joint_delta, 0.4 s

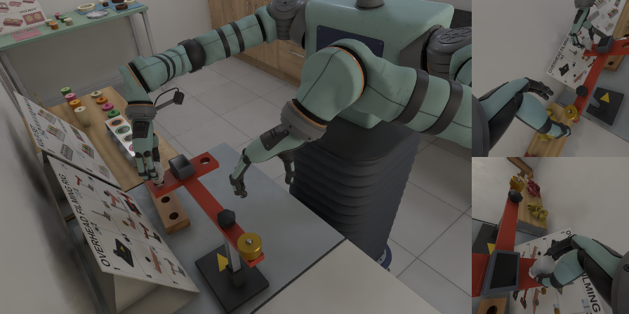R joints 71 41 -43 75 98 -82 20, 610 -116 278, 0 2 -100, 71 71 1, 30, tips 12 16 104, 21 58 105, 5 58 106. L joints 81 64 -51 99 107 -88 51, 539 171 383, 0 0 -100, -88 48 0, 64, tips 13 -1 104, 20 -78 106, 5 -78 105. Torso joints 306. Base. Camera 796 450 761, -45 -62 -64, -76 65 -9

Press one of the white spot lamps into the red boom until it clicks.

R489498499503490510496485t500512498i499495499m500493498 L500500500500500500500501t500500500i500500500m500500500 B500500500
